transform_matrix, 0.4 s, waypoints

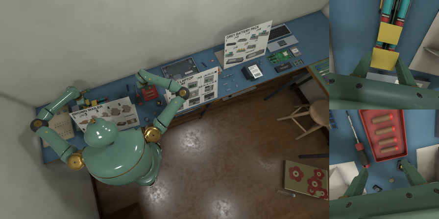R 465 -304 162, 0 0 -100, 0 -100 0, 73. L 565 194 79, 0 0 -100, -100 1 0, 50. Base. Camera -105 -274 1354, 29 -8 -95, -34 -94 -2
right matrix: 1.000 -0.001 0.000 0.465 -0.001 -1.000 -0.001 -0.304 0.000 0.001 -1.000 0.162; gripper: 0.073
left matrix: -0.010 -1.000 -0.002 0.565 -1.000 0.010 0.004 0.194 -0.004 0.002 -1.000 0.079; gripper: 0.050
base: 0.000 0.000 0.000

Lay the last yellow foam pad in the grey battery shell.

right matrix: 1.000 0.013 0.000 0.465 0.013 -1.000 -0.001 -0.304 0.000 0.001 -1.000 0.162
left matrix: 0.005 -1.000 0.003 0.560 -1.000 -0.005 0.002 0.114 -0.002 -0.003 -1.000 0.076; gripper: 0.047
